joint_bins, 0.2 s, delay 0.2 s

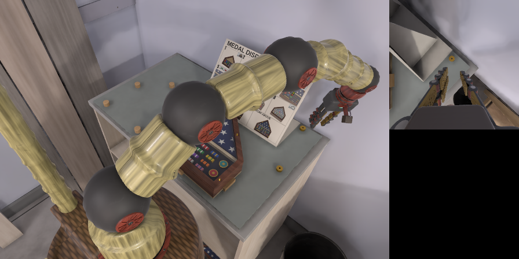R joints 17 51 23 48 20 55 -69, 819 -165 127, 15 24 -96, 66 -74 -8, 33. Torso joints 340. Base. Camera -62 -291 909, 51 44 -74, 65 -76 0

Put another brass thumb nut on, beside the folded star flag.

126 136 128 123 131 125 120 64 128 128 128 128
